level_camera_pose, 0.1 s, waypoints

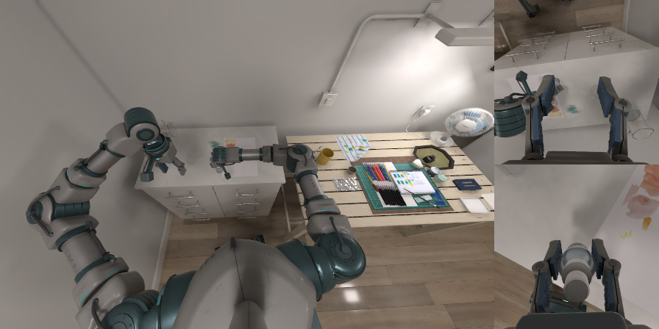R -165 770 486, -25 89 38, 82 -2 57, 38. L -262 513 295, -2 100 0, -99 -2 13, 55. Base. Head -15 58. Camera 1697, 0 85 53, 100 0 0
R459693371475589538582498557038 L434628324498600500401498513055 B500500500 E500500

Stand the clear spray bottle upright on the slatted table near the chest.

R463684371475589538582499557029 L435628324498600500401498513055 E501500
